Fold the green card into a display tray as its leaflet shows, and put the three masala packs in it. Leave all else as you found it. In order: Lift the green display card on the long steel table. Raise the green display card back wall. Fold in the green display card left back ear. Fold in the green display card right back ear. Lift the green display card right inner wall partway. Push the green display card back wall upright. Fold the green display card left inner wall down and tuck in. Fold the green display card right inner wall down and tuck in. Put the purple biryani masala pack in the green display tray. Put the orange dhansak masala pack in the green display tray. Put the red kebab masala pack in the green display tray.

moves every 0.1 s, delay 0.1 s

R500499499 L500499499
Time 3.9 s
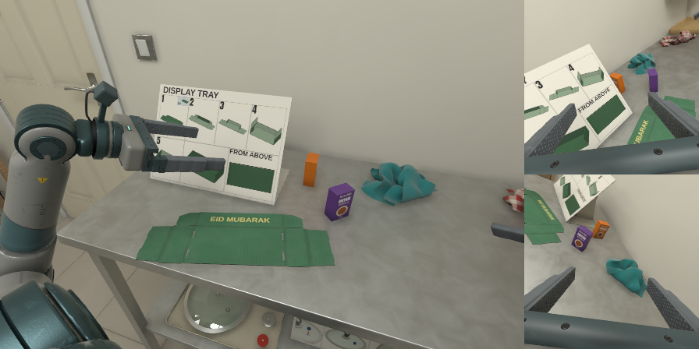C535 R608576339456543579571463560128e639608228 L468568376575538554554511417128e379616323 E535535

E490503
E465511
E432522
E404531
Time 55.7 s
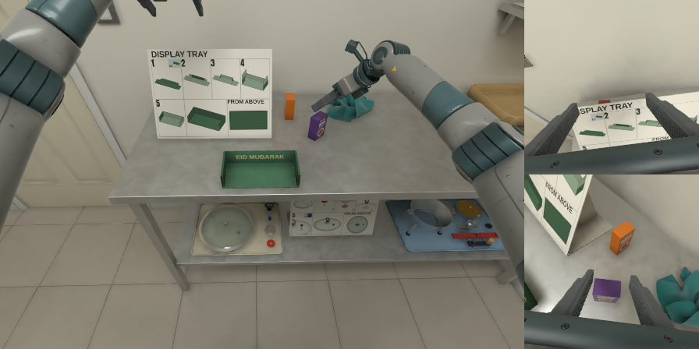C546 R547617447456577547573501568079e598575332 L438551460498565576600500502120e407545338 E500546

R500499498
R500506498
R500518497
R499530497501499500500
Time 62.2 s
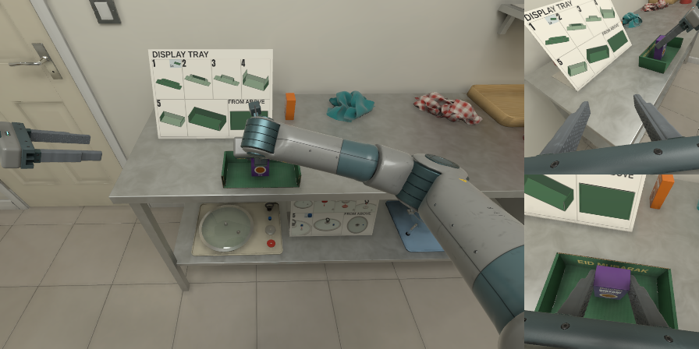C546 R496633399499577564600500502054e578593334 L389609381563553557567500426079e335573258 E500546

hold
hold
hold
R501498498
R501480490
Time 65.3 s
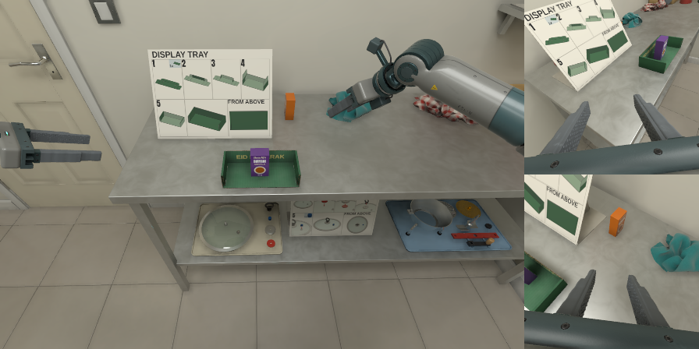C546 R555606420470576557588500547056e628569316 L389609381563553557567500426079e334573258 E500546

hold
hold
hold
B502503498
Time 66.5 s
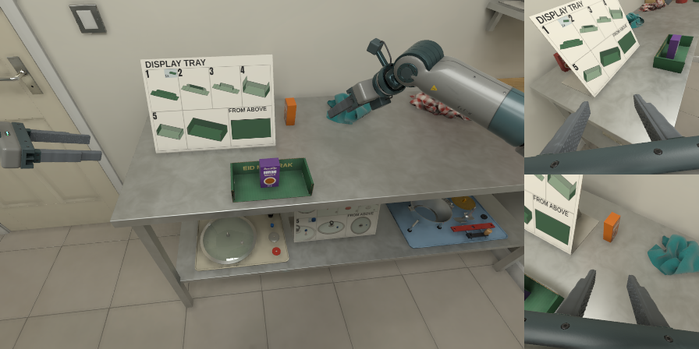C546 R555606420470576557588500547056e627570316 L388608381563553557567500426079e334573258 E500546

B533558467
B534559467
B533558466
R501499499 B531556467
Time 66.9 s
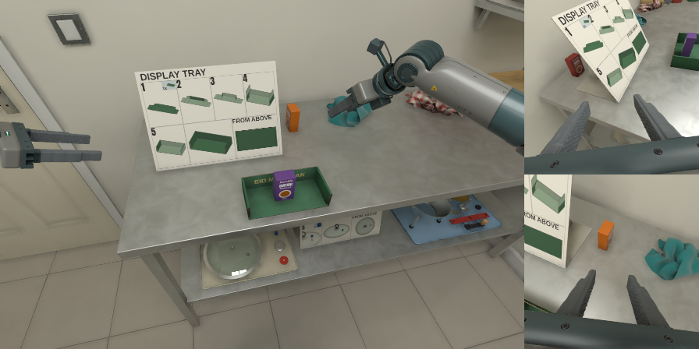C546 R555606420470576557588500547056e630570316 L389609381563553557567500426079e337573254 E500546

B530553470
B527549472
B524544475
B520538479
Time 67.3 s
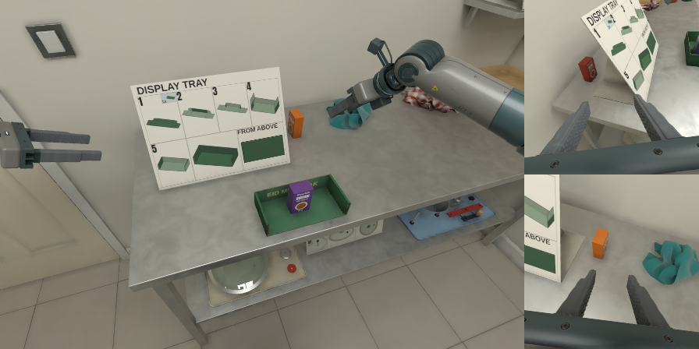C546 R555606420470577557588500547056e629569315 L389609381563553557567500426079e335573257 E500546

B516530483
B512522487
B507513492
B503505497
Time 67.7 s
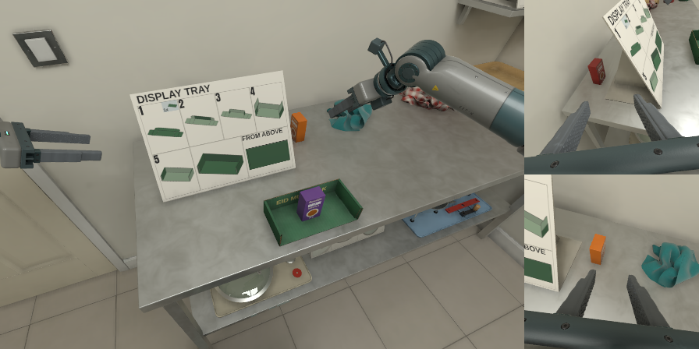C546 R556606420470577557588500547056e629569315 L389609380563553557567500426079e336573256 E500546

hold
hold
hold
hold
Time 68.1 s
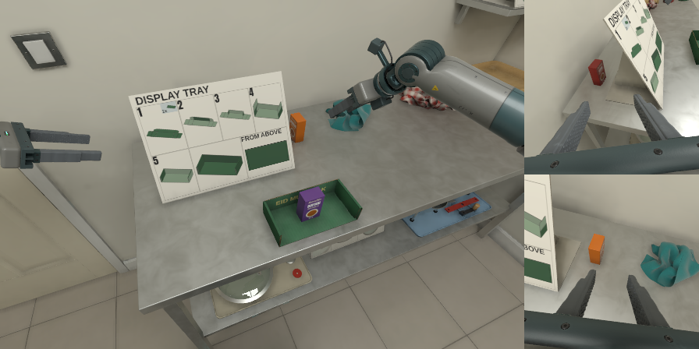C546 R555606420470576557588500547056e628569316 L388608381563553557567500426079e334573258 E500546

R488503508501500500505 L502505514500501500500
R477507515501499501504 L506510527500503500500
R468512522502499501500 L510515540501504499500
R465516525 L512518545501504499500
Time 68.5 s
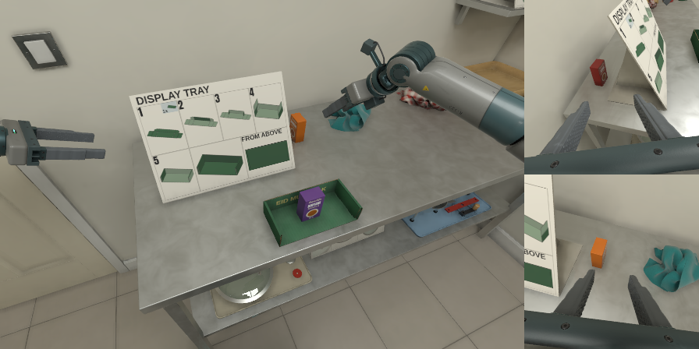C546 R551608423469576557588500547060e625570318 L389610386564553556566500425079e336577262 E500546

R465517525502499501500 L515519547501504499500
R465517523502499501504 L518518546501504500500
R466518522503499501500 L521517544501504500500
R468519521 L524515543501504500500
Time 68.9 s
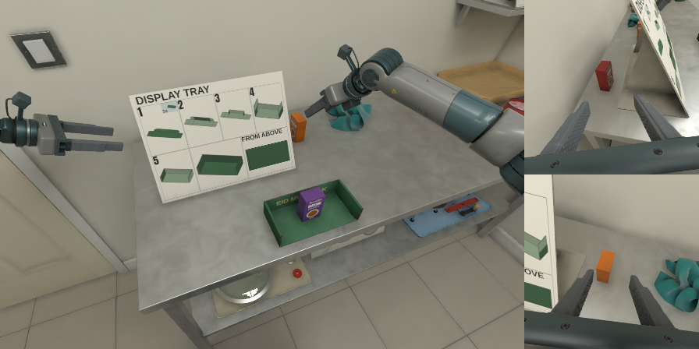C546 R538614432468575558588500548064e612574326 L395618403568552552561500421079e348589282 E500546

R477515515502500501500 L526515540501504500500
L529514536500504500500
L529512531501504500500
L529509526501503500500
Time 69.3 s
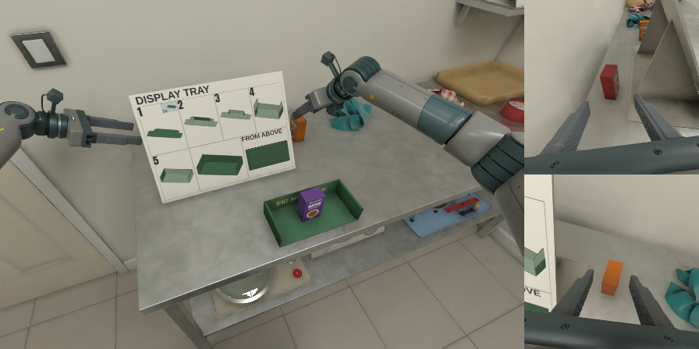C546 R532618436467574559587500549064e607577328 L402622414571551549557499418079e356592293 E500546

L527507521501503500500
L523506516501503500500
L515503510
L508501505500502500500
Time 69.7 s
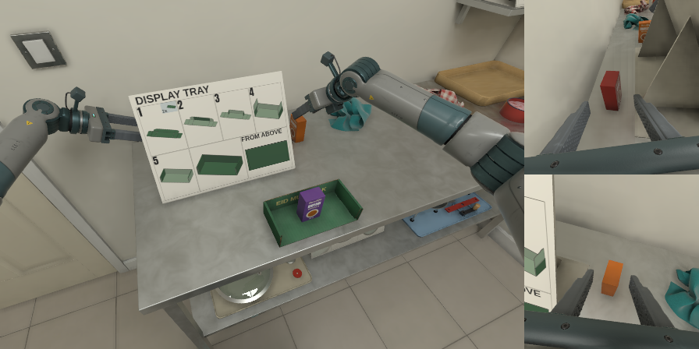C546 R532618436467573560588500548064e606577329 L410625422573550546554500416079e366594304 E500546

L504499501
hold
hold
hold
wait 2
